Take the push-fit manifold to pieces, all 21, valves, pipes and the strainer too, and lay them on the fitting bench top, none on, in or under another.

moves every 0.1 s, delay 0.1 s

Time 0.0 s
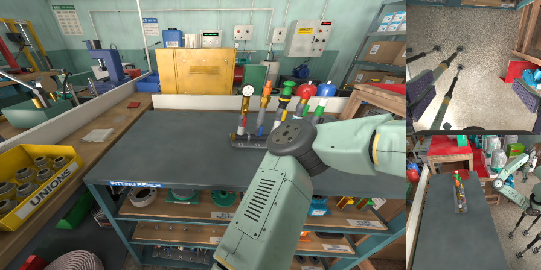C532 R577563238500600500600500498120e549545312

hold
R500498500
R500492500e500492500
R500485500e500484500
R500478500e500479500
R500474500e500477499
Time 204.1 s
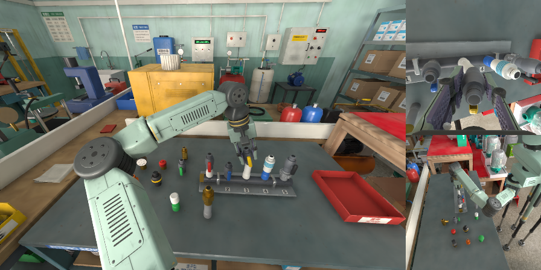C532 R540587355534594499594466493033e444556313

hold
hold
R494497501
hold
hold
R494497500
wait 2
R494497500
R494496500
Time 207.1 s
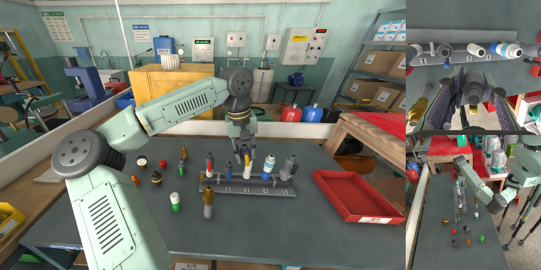C532 R534578344523597500597477494033e442547308

R494520457500501516500e506493502
R495528465500501511500
R497533474499500505500
R499535483
R501534488
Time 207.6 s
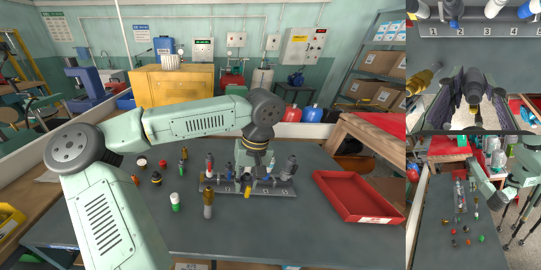C532 R531590324501600501600499494033e443544307

R501532493
R500531496500500500500
R501528498
R501523500
R501518500500500500500
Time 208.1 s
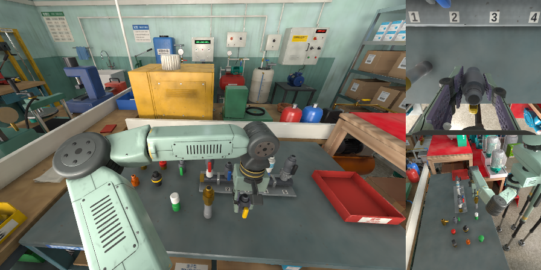C532 R531608320501600500600499494033e441551309

R500515500
R501511500
R501507501
hold
hold
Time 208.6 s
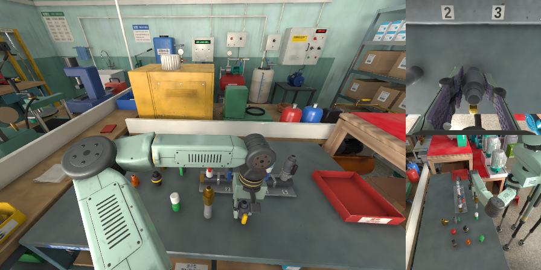C532 R532616320500600500600500494033e442554310

R500500500
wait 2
R500500501
R500501502
R499502501
R499502500
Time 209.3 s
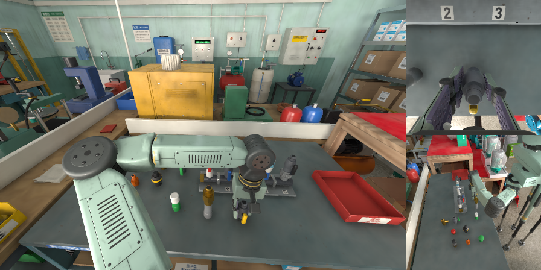C532 R532616321501600500600499494033e442554311

R500502500
R500503501
R500503501
R501503500
R500500500
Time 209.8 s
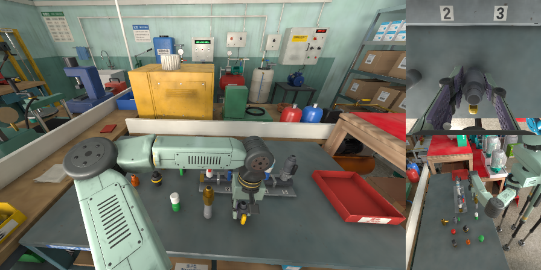C532 R532618321500600500600499494033e441555311

hold
R500500500
hold
hold
hold
R500500500500500500520
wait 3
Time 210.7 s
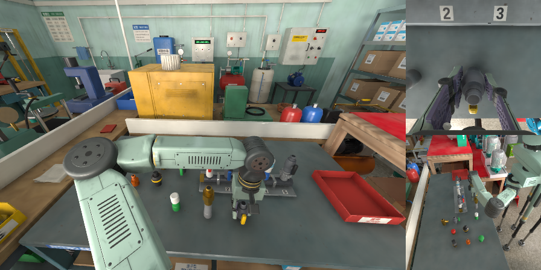C532 R532618321501600500600499494040e441555311

hold
hold
hold
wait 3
R501495500
R501489499
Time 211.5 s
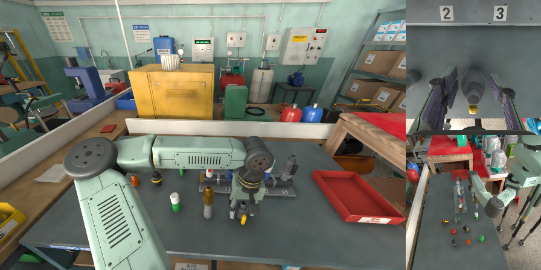C532 R532618321501600500600499494053e441555311

R501483499
R501478500
R500471500
R499466500
R500461502
